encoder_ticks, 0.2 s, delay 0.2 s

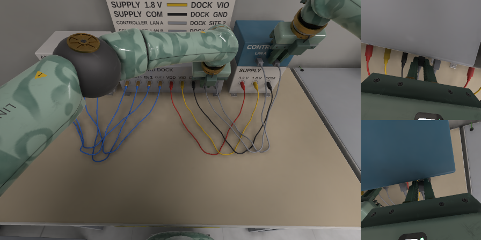R joints 87 47 -66 88 102 -108 72, 617 -300 164, 36 -1 -93, -1 -100 0, 15. L joints 98 -14 -106 48 102 -81 90, 615 -90 64, 39 2 -92, 0 -100 -2, 15. Torso joints 301. Base. Head 0 54. Camera 154 0 468, 59 0 -80, 0 -100 0
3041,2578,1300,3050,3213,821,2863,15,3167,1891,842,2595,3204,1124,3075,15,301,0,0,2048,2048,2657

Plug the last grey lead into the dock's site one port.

3041,2577,1300,3048,3212,822,2862,26,3166,1890,842,2592,3204,1124,3073,26,301,0,0,2048,2048,2655
